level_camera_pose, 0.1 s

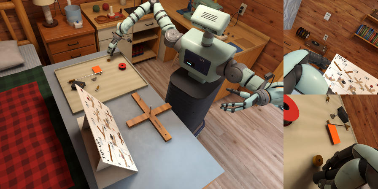R -173 855 1200, -19 97 14, -59 0 -80, 14, tips 13 25 104, 21 52 105, 6 52 105. L 372 531 492, -86 24 45, 46 -1 89, 81, tips 13 10 103, 18 -89 104, 3 -89 105. Base. Camera 913, 5 74 67, 100 -7 0
R457714550481597514441500420014t500500500i500500500m500500500 L593633373414524545546499589081t500500500i500500500m500500500 B500500500

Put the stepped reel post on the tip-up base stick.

R458708540479597512451500413000t502513496i498492498m499494498
